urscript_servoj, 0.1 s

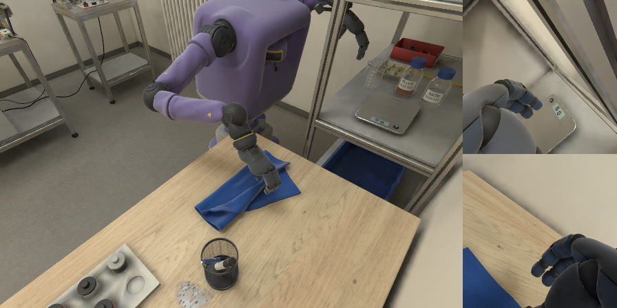R joints 15 76 -3 104 52 -60 38, 514 -532 979, 15 -3 -99, 94 -30 15, 37, tips 17 14 106, 26 67 107, 7 67 107. L joints 120 6 -83 94 77 -96 87, 469 -46 1176, 0 0 -100, -100 0 0, 83, tips 17 11 104, 26 -92 107, 7 -92 107. Torso joints 325. Camera 771 -931 1553, -49 52 -70, 74 67 -3
servoj([0.2556, 1.3254, -0.0551, 1.8197, 0.9048, -1.0407, 0.6660]) # right
rq_move(140) # right
set_thumb([0.017, 0.014, 0.106]) # right
set_index([0.026, 0.067, 0.107]) # right
set_middle([0.007, 0.067, 0.107]) # right
servoj([2.1028, 0.0995, -1.4508, 1.6455, 1.3495, -1.6832, 1.5208]) # left
rq_move(0) # left
set_thumb([0.017, 0.011, 0.104]) # left
set_index([0.026, -0.092, 0.107]) # left
set_middle([0.007, -0.092, 0.107]) # left
set_torso([0.325])

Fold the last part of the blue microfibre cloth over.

servoj([0.4487, 1.1906, -0.1623, 1.8238, 0.8056, -1.2196, 0.6856]) # right
set_thumb([0.017, 0.013, 0.105]) # right
